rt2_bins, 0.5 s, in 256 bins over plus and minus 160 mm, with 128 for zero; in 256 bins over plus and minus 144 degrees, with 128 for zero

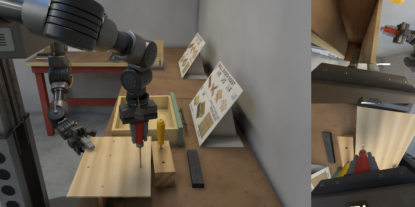R 495 -272 1007, 1 1 -100, -93 -35 -1, 27. L 302 -171 888, 68 -74 0, 0 0 100, 22. Base. Camera 560 -994 1469, -2 91 -42, 100 2 0

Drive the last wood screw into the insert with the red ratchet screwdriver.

0 127 127 128 128 128 185 255 128 128 128 128 128 128 204 128 128 128
